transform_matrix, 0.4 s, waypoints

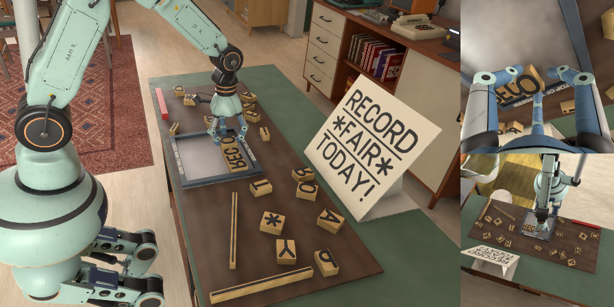R 426 44 848, -1 -3 -100, 88 48 -2, 49, tips 0 -35 147, 24 14 145, -30 19 146. Base. Camera 192 -799 1435, 23 77 -60, 96 -28 0
matrix: -0.481 0.877 -0.010 0.426 0.876 0.481 -0.032 0.044 -0.023 -0.024 -0.999 0.848; gripper: 0.049; thumb: 0.000 -0.035 0.147; index: 0.024 0.014 0.145; middle: -0.030 0.019 0.146
base: 0.000 0.000 0.000

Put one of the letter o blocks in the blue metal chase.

matrix: -0.482 0.876 -0.008 0.426 0.876 0.481 -0.033 0.041 -0.025 -0.023 -0.999 0.833; gripper: 0.052; thumb: 0.000 -0.037 0.147; index: 0.026 0.015 0.145; middle: -0.032 0.020 0.147
